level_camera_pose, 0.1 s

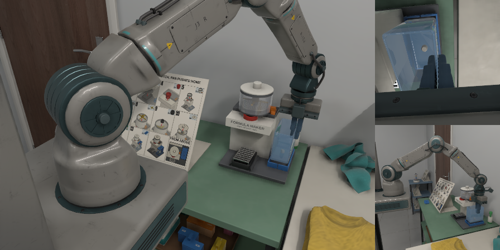R 335 464 804, 0 100 0, 89 0 -46, 2. Base. Camera 582, 0 47 88, 100 0 0
R584616451500600500589500454002 B500500500

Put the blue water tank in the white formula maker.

R584617451500600500589500454000
